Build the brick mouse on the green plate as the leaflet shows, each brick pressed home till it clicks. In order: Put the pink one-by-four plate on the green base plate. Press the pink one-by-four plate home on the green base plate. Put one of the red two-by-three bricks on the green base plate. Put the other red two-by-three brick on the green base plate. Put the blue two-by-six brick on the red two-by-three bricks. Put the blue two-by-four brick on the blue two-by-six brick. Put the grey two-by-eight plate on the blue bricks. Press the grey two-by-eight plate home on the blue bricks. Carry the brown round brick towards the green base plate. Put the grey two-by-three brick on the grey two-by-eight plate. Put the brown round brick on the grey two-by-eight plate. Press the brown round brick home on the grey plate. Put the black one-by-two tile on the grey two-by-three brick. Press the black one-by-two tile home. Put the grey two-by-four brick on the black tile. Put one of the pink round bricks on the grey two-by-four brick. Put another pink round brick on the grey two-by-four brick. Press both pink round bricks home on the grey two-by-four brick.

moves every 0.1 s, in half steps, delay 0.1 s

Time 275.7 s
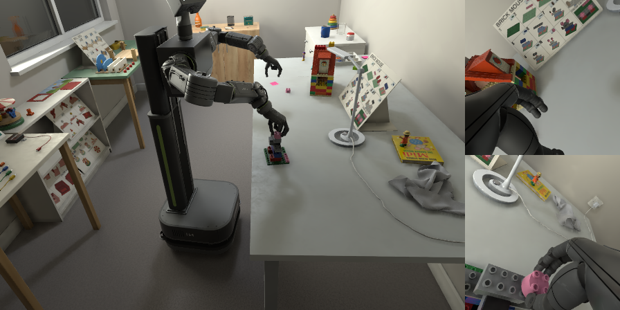C533 R536660534500600500596500471025t513521604i521558605m505559605r492536547l481535543e468589486 L546652690500600500400500501052t513493604i520429605m506428605r492466555l482467550e462603735

R498506501t501508498i499495499m500496499
R498506501t501507499i499495499
Rt501506499i499496499m500497499r500500501l501499501
hold
Rt500506499
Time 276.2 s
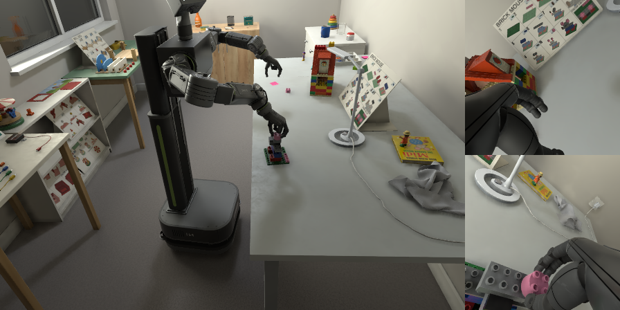C533 R536662534500600500596500472026t513520605i520559605m505559605r492536548l482535543e468590486 L546652690500600500400500501052t513493604i520429605m506428605r492466555l482467550e462603735

Rt500507498r500500501l500500501
hold
R499498498t500508498
Rt500511498i499494499m500496499r500500499
R500496496500498500500t501514497i499493498m500494498l500500499
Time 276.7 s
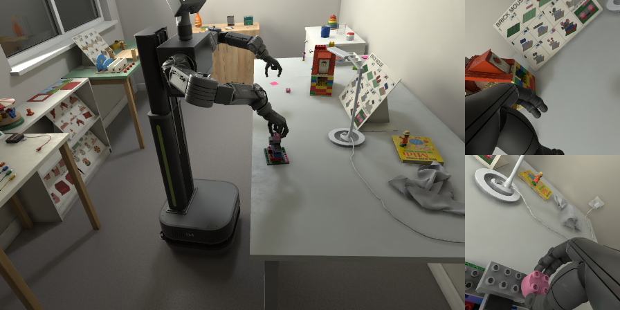C533 R536662534500600500596500472026t513520604i520559605m505559605r492536549l482535544e468590486 L546652690500600500400500501052t513493604i520429605m506428605r492466555l482467550e462603735

R500500496
Rt501512497r500501499
R499502498t501511498i499494499
Rm500495498l500501499
hold
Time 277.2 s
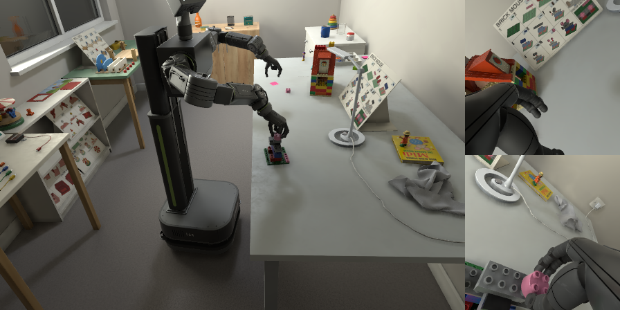C533 R536662533500600500596500473026t513520604i520558605m505558605r492536547l481535543e468590485 L546652690500600500400500501052t513493604i520429605m506428605r492466555l482467550e462603735

Rt501510498i499495499
Rt501509498m500496499
Rt501507498i499496499m500497499
R497504499l501499501
R497506499r500499500
R497508499t501512498i499495499m500495499
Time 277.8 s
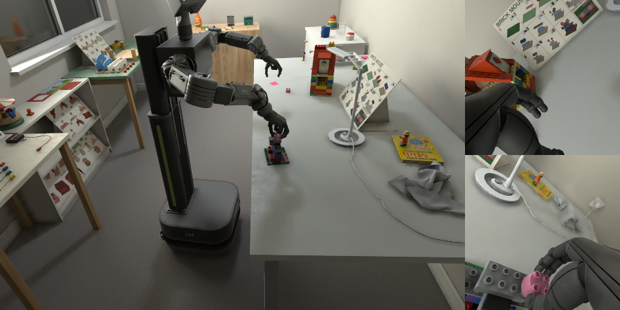C533 R536662533500600500596500473026t513520604i520558605m505558605r492536547l482535543e468590485 L546652690500600500400500501052t513493604i520429605m506428605r492466555l482467550e462603735

R497508499t502516497i499493499m500493498
R498508501t502517496i499492498
Rt502515496r500501499l500501500
R500502500t502512498i499493499m500494498
R499500498t502510498i499494499m500495498
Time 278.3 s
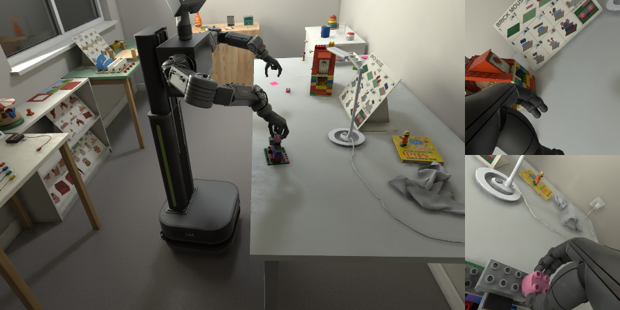C533 R536663533500600500596500473025t513521604i520558605m505558605r492536547l482535543e468591485 L546652690500600500400500501052t513493604i520429605m506428605r492466555l482467550e462603735

Rt501509498i499495499
Rt501508498i499496499m500497499
Rt501507498i500497499r500499501
Rt501507499l500499500
Rt501511498i499496499m500496499
R498500501t501510498i499496499
Rt500503500i500499500m500499500l500501500
R498498501t500499500i500501500m500501500
Rt500498500i500501500m500501500
R498496501t500498500i500502500m500502500
R499496507499498498500t500497500i500503500m500502500
R501498515499496498500t500495500i500506500m500506500r500500501l500500501
